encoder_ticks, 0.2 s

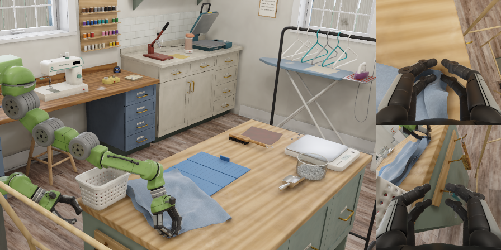R joints -51 -45 80 60 -4 -45 155, 445 180 936, 66 53 -53, 28 -83 -48, 28, tips 19 -22 146, 18 22 147, -18 22 147, -18 -22 147. L joints 19 52 16 20 36 -71 74, 788 371 923, 52 -8 -85, -20 -98 -3, 7, tips 18 13 145, 18 -10 145, -18 -11 144, -18 12 145. Torso joints 729. Camera 1706 -711 1924, -58 73 -36, 77 64 5
1470,1531,2963,2731,2002,1535,3814,28,19,-22,146,18,22,147,-18,22,147,-18,-22,147,2260,2642,2232,2273,2457,1245,2891,7,18,13,145,18,-10,145,-18,-11,144,-18,12,145,729

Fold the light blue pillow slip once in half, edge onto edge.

1470,1531,2963,2732,2002,1534,3815,28,19,-22,146,18,22,147,-18,22,147,-18,-22,147,2260,2642,2231,2273,2460,1246,2889,29,18,22,147,18,-22,147,-18,-28,147,-18,27,147,729
